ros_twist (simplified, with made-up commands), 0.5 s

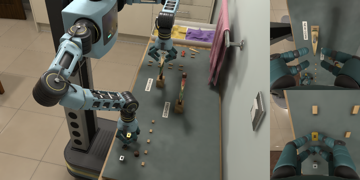R 304 -348 33, 0 0 -100, 100 6 0, 10, tips 18 -13 131, 19 13 130, -19 5 128, -19 -7 128. L 366 31 206, 0 0 -100, 100 5 0, 26, tips 19 21 109, 19 -21 109, -19 -21 109, -19 22 109. Base. Camera 527 -1064 976, -20 73 -66, 96 27 2

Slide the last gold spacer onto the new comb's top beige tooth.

right_twist: {linear: {x: -0.002, y: -0.001, z: 0.024}, angular: {x: 0.00, y: 0.00, z: 0.00}}
right_gripper: {position: 0.000}
right_thumb: {thumb_x: 0.000, thumb_y: 0.000, thumb_z: 0.000}
right_index: {index_x: 0.000, index_y: 0.000, index_z: 0.000}
right_middle: {middle_x: 0.000, middle_y: 0.000, middle_z: 0.000}
right_ring: {ring_x: 0.000, ring_y: 0.000, ring_z: 0.000}
left_twist: {linear: {x: -0.001, y: -0.001, z: 0.044}, angular: {x: 0.00, y: 0.00, z: 0.00}}
left_gripper: {position: 0.026}
left_thumb: {thumb_x: 0.000, thumb_y: 0.000, thumb_z: 0.000}
left_index: {index_x: 0.000, index_y: 0.000, index_z: 0.000}
left_middle: {middle_x: 0.000, middle_y: 0.000, middle_z: 0.000}
left_ring: {ring_x: 0.000, ring_y: 0.000, ring_z: 0.000}
cmd_vel: {linear: {x: 0.000, y: 0.000}, angular: {z: 0.000}}
